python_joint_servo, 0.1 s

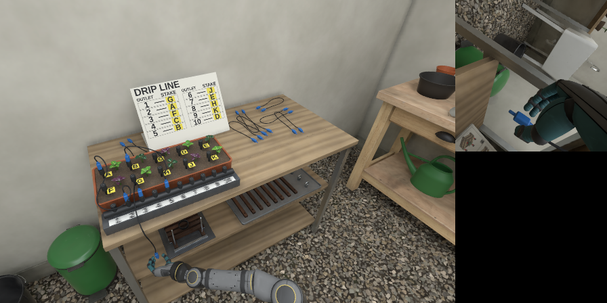R joints -131 -70 -107 107 -7 -12 -145, 621 161 610, 95 4 -31, -6 100 -5, 25, tips 12 20 105, 18 58 106, 4 58 106. Torso joints 186. Base. Camera 73 107 1544, 71 -32 -63, -41 -91 0
arm.servo_j([-2.293, -1.220, -1.862, 1.868, -0.123, -0.207, -2.529])
arm.gripper.move(0.025)
arm.move_thumb(0.012, 0.020, 0.105)
arm.move_index(0.018, 0.058, 0.106)
arm.move_middle(0.004, 0.058, 0.106)
torso.move(0.186)
base.move(0.000, 0.000, 0.000)

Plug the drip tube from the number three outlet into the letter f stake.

arm.servo_j([-2.304, -1.230, -1.867, 1.848, -0.130, -0.200, -2.528])
arm.move_thumb(0.012, 0.021, 0.105)
